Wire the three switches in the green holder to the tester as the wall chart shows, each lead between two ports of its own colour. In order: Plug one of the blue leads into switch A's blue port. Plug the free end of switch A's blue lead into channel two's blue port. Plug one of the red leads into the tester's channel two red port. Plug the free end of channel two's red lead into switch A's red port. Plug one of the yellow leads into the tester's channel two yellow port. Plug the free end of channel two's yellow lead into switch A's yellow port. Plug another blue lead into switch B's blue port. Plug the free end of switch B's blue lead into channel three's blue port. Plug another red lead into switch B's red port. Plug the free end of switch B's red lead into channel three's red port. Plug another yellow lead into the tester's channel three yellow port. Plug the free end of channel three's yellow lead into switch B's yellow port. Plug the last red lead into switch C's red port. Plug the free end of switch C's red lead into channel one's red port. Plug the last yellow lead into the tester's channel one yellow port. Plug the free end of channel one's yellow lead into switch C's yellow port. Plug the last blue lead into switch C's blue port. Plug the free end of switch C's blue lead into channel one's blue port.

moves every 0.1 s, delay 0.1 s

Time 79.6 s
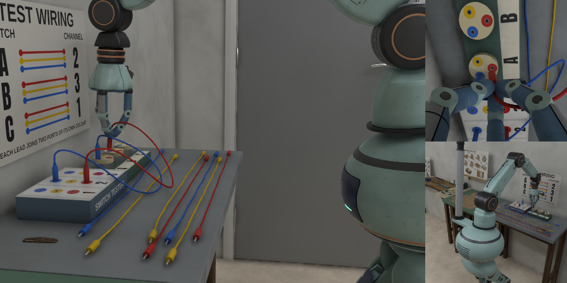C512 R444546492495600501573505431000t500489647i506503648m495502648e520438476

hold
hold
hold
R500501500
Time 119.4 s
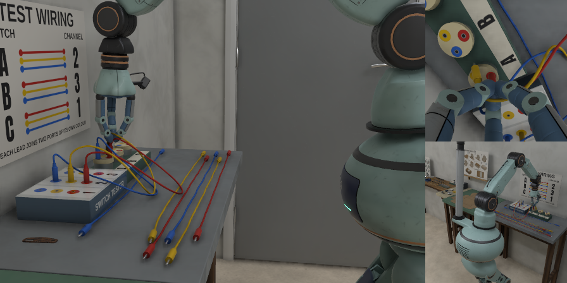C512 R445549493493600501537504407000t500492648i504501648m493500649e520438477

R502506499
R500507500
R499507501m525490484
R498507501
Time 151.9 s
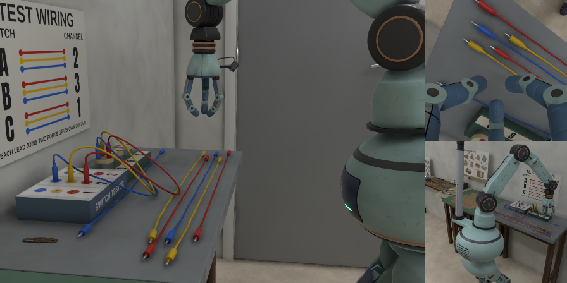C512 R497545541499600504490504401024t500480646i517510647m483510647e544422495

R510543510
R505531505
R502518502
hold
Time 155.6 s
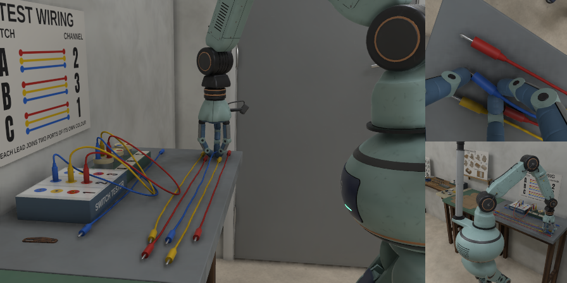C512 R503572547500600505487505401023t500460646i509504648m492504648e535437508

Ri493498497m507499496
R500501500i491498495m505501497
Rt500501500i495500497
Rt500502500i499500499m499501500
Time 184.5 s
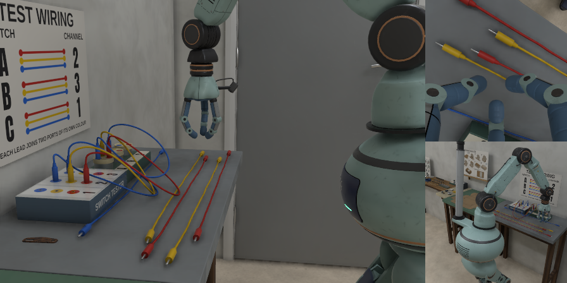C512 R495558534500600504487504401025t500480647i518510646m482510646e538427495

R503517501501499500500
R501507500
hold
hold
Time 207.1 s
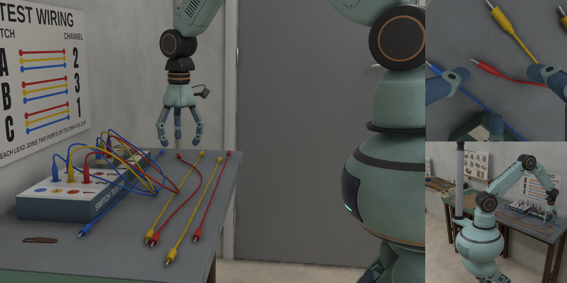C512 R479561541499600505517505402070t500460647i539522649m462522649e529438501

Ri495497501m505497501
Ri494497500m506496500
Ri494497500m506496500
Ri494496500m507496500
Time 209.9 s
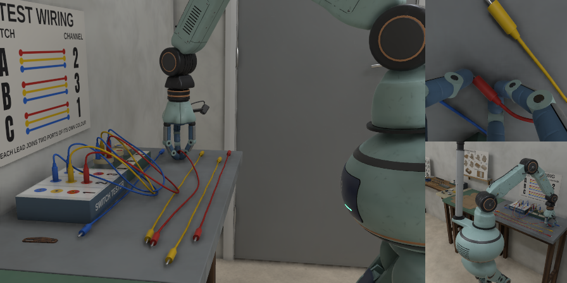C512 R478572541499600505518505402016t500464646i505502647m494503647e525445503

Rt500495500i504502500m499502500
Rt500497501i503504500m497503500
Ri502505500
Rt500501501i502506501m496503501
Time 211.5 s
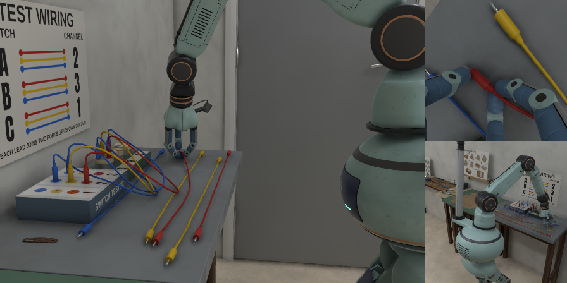C512 R479572542494595531517531407020t500460647i507504647m494503647e524441496

hold
R499499500506500501500
R499498498512500502500
R499498497514500503500
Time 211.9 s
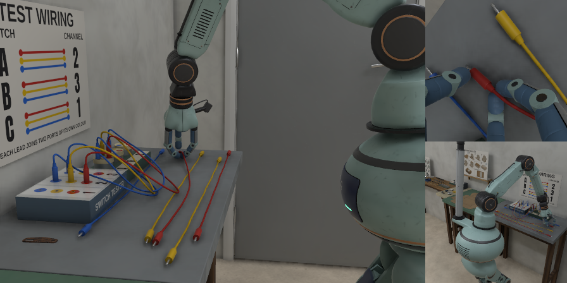C512 R479571542494593536517537409021t500460647i507504647m493504647e524441495

R500499498515501503500
R500499499520501503500
R499499499526500505500
R499500498529499506500
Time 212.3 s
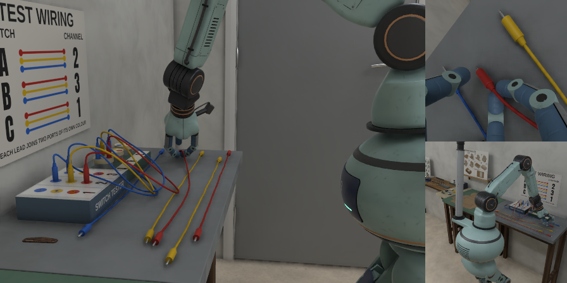C512 R479570542490580559514560421022t500460647i507504647m493504647e521442489

R499501497531499506500
R499501497523500505500
R499500498511500503500
hold
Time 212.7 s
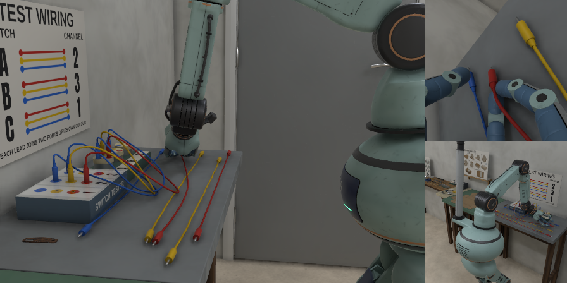C512 R478569541484553583509584447022t500460647i507504647m493504647e512452482

hold
hold
hold
Rt500515499
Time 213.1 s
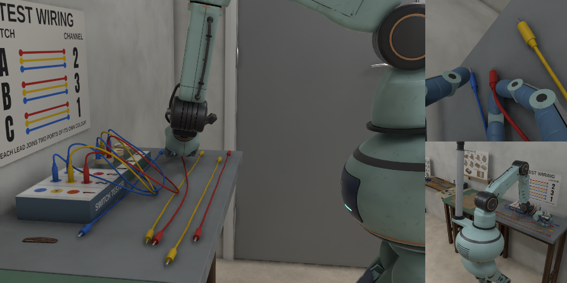C512 R478569541484552584509585449022t500460647i507504647m493504647e511453482

Rt500512502
Rt500512502
Rt500513500
Rt500514498
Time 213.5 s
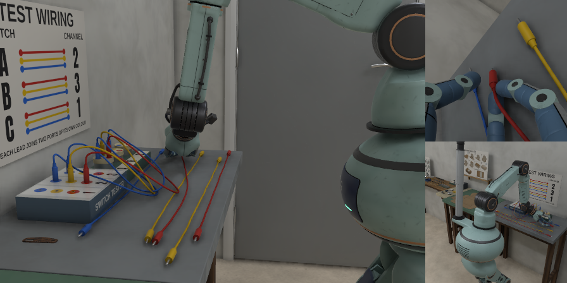C512 R478569541484552584509585449013t500473649i507504647m493504647e511453482

hold
hold
hold
hold
R501488500497498498500t500505500i495497500m505497500
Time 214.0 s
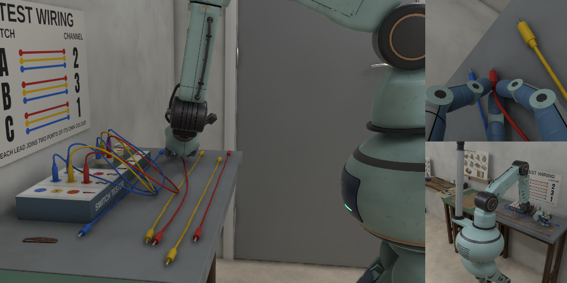C512 R478569541484552584509585449004t500486647i507504647m493504647e511453482

R501474500494496497500
R500459498490493495500t500505500i494496499m506497499
R497451496486491493500t500506499i498499498m503499498
R494450495485491492500t500507499
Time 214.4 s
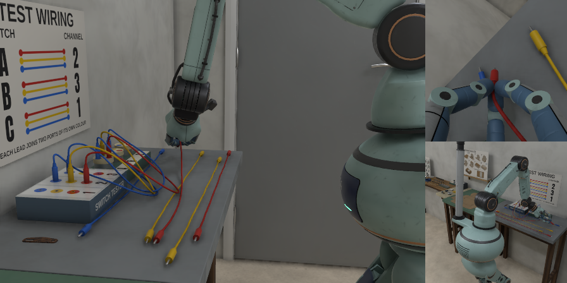C512 R478559541482560578516580443001t500488648i506503649m494503649e519441482

R493455494485490492500t500506497i491495495m509495495
R491457494485490492500t500506496i488492493m512492493
R489462492485490493500t500506496
R486471490486491493500
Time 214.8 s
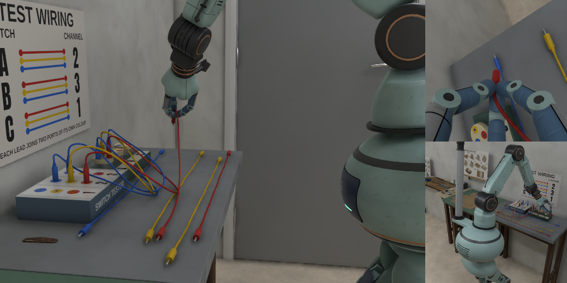C512 R476540538480577560534563430000t500490648i506504648m495503648e537422480

R484475488487491493500
R483476487486491493500
R475476478483489491500
R462480464479486489500
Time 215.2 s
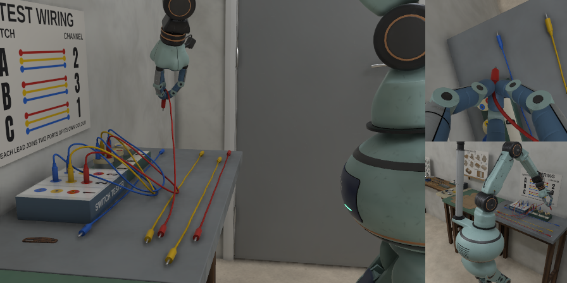C512 R469528533481589541549545425000t500489647i506504648m495502648e543418479

R454495456478485489500
R453514457479486490500
R464533469485490493500
R478545482491494496500
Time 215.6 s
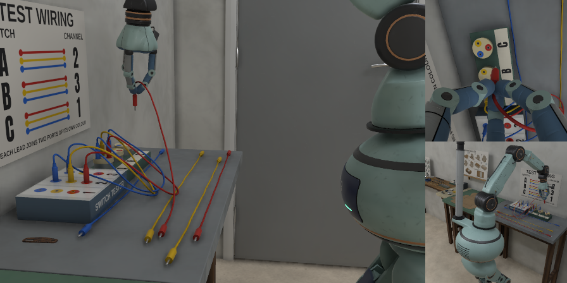C512 R452526515491599510568513428000t500489647i506504648m495502648e531427482

R489543491
R495531496498499500500
R499516498
R500507500
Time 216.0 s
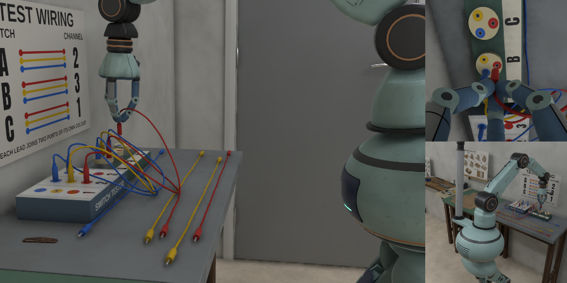C512 R445542510494600501573505432000t500490647i506504648m495502648e521439484

hold
hold
hold
hold
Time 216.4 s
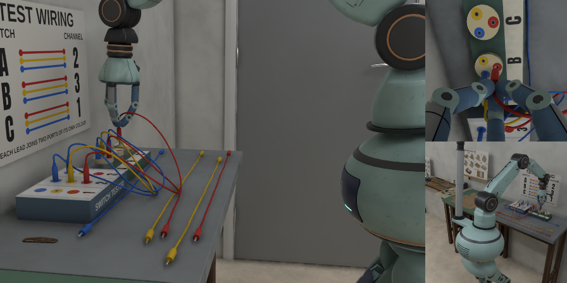C512 R445544510494600501573505432000t500490647i506504648m495502648e521439484

R501503497
R501505495
R500505496
R500504498
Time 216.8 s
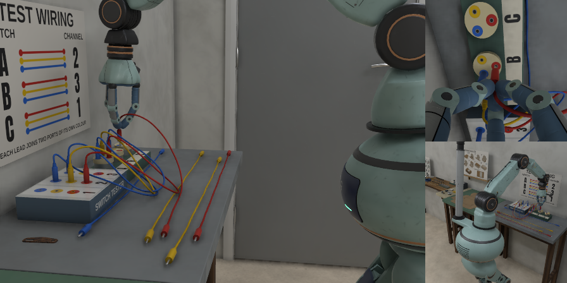C512 R445545509494600501573505432000t500490647i506504648m495502648e521439484

hold
hold
hold
hold
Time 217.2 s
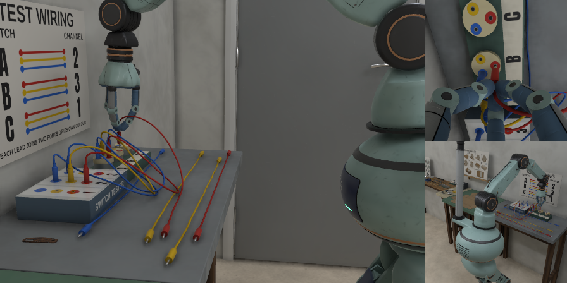C512 R445546508494600501573505432000t500490647i506504648m495502648e520440484

R499501501
R499503501
R500503500
R500503500
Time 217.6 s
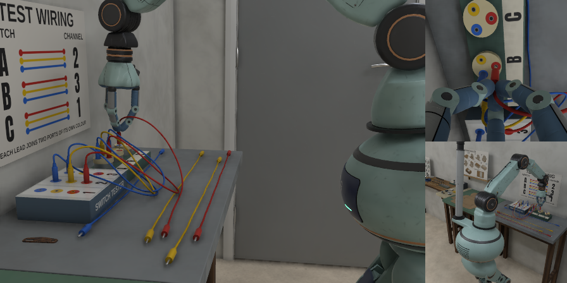C512 R445546508494600501573505432000t500489647i506504648m495502648e520440484

hold
R499502500
R500503500
R500503500
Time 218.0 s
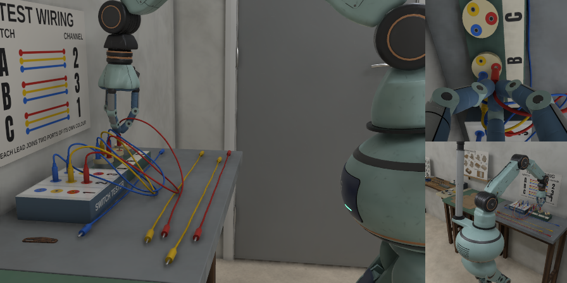C512 R445547508494600501573505432000t500489647i506504648m495502648e520441484

R500503501
R500504502
R501506502
R501508502
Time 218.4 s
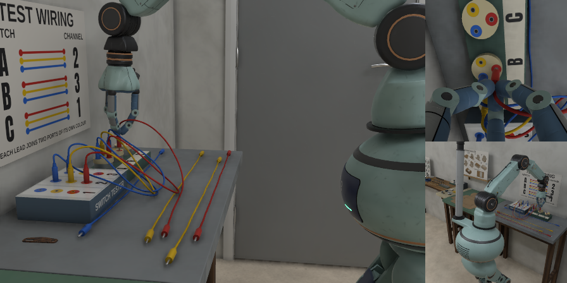C512 R445548509494600501573505432000t500490647i506504648m495502648e519441484

R500510501
R500513500
R500512500
hold
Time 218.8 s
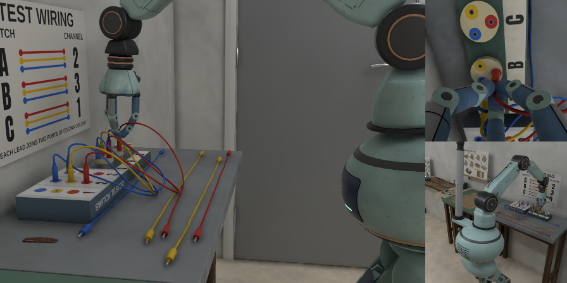C512 R445551509494600501573505432000t500490647i506504648m496502648e519442485

Ri488493494
hold
R499501500500500500500
hold
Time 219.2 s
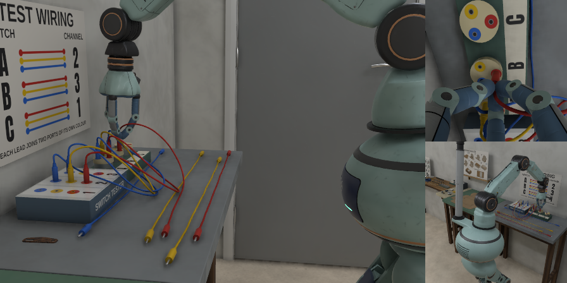C512 R445551509493600501573506432000t500490647i506504648m496502648e518442485

hold
hold
hold
R500500500
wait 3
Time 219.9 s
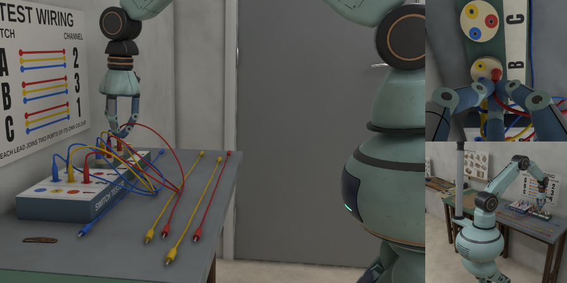C512 R445550509493600501573505432000t500489648i506503649m495502648e519442485

R500500500
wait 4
R500504500t500505497i492496495m507497496
R500508500500500499500t500498498i501501497m497503498
R500508500t500492499i510506498m489507499
Rt500491500i511507499m487508500
Rt500491500i512507500m487508500
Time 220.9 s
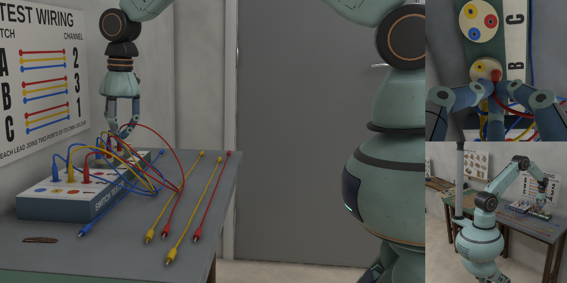C512 R445552509494600501573505432004t500487646i507504646m493504646e518443485

Rt500497500i506503500m490506500
Ri502501500m493504500
hold
R500499500
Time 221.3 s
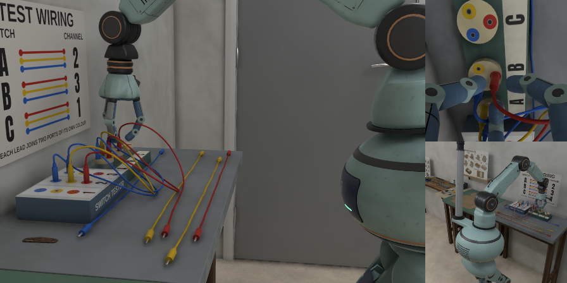C512 R445553509494600501573505432026t500480646i518510646m480511646e518443485

R500498500
R500493500m500500501
R500488500m501499500
R500477499500501500500m503498500
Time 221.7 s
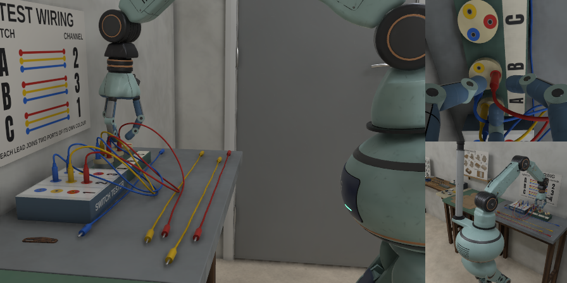C512 R445551509494600501573505432027t500480646i518510646m479512646e518443485

R501467496500503500500m503498500
R506459487500511500500m503498500
R513457476499521499500
R517466467498528499500
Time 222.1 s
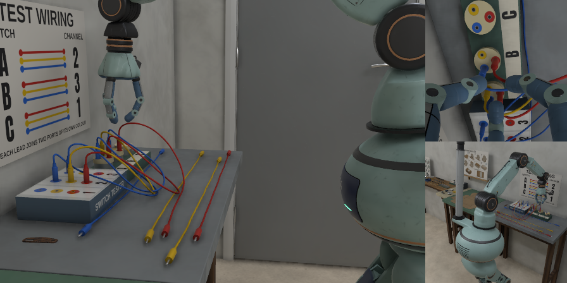C512 R446538507494600501568505426025t500480646i518510646m482511647e523436482

R518480462498531498500
R519492458498531498500
R520498454498532498500
R520502451498532498500
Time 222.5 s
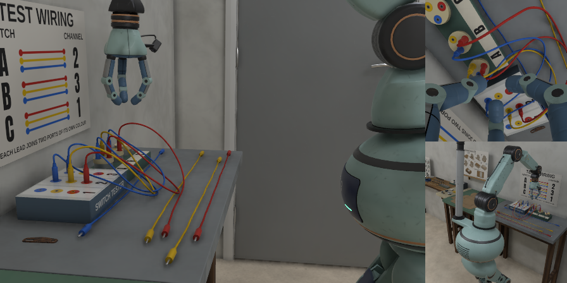C512 R454528491496600501530503405024t500480646i518510646m483510646e532425474

R519504449498531498500
R520507447498532499500
R521509447498532499500
R521510448498532498500
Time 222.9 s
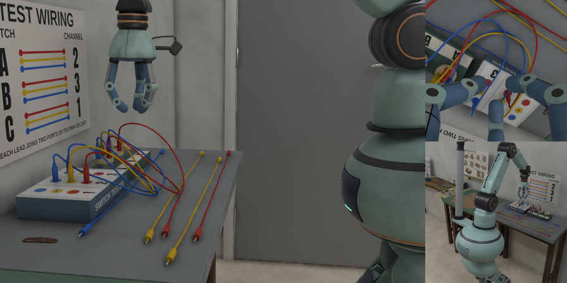C512 R463530469498600501482500402024t500480646i518510646m483510646e537420466

R520511448498532498500
R521517446498532499500
R523523446498531499500
R522534451497529499500
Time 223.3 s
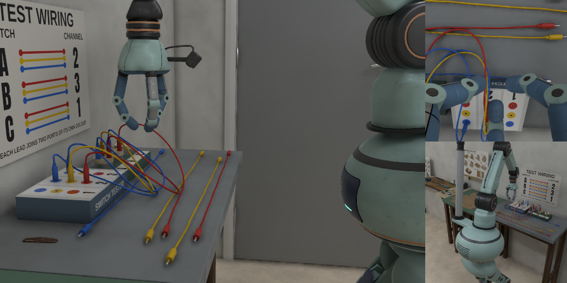C512 R472535446500600499439499421024t500480646i518510646m483510646e539418457

R519544458497525499500
R514548469498519499500
R510545481499512499500
R506536490499506500500
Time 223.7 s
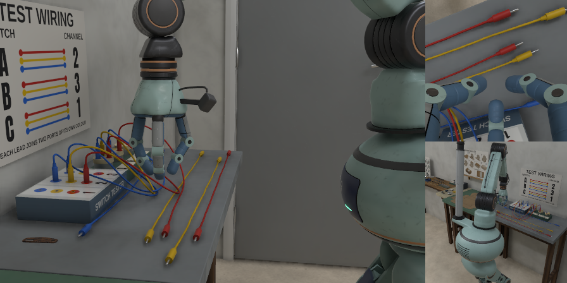C512 R480552427500600497415499448024t500480646i518510646m483510646e533424449

R503525496499502501500
R502514499
hold
R500501500
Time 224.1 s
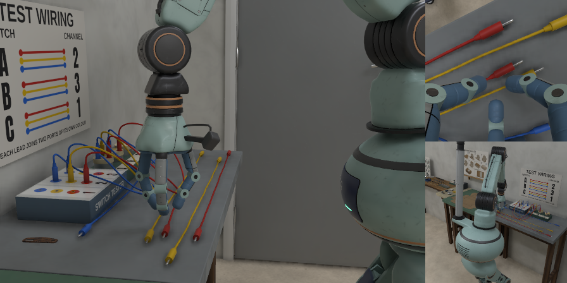C512 R482564424500600497412499453024t500480646i518510646m483510646e527430445

hold
Rt500505500i505503500m504498500
Rt500506500i504502499
Rt500506500i504503499
Rt500503500i505503500m503498500
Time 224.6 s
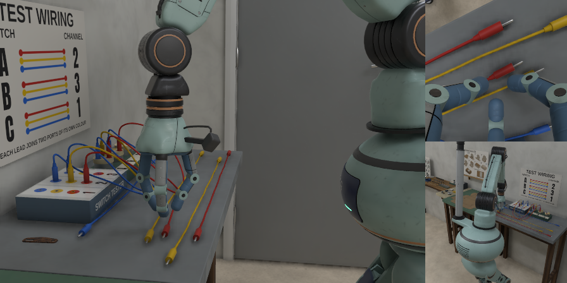C512 R482565424500600496412498453023t500482646i519511646m484509647e527430445

Ri506504501
Ri507504501m502499500
Ri507504501
Ri507503500
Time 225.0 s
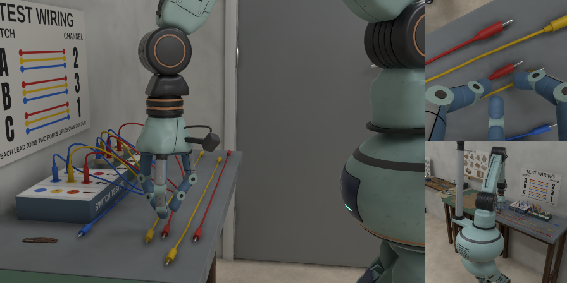C512 R482565424500600496412498453023t500486646i526515646m488507647e527430445

Ri506503500
hold
hold
hold
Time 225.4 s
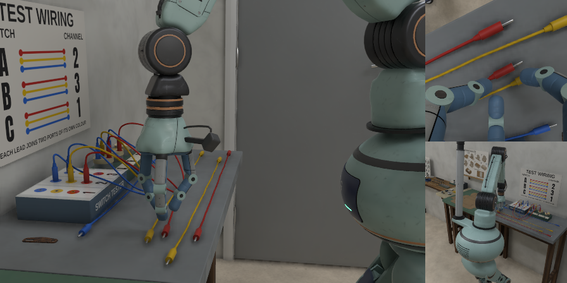C512 R482565424500600496412498453027t500486646i533519646m488507647e527430445

R501508501500501500500
R502515502500502499500
R502516502
R501513501
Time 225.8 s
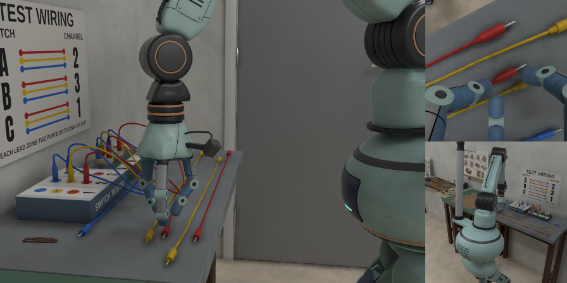C512 R483568425500600496411499454028t500486646i534519646m488507647e526432445

R501509500
R500505499
hold
Ri500501501
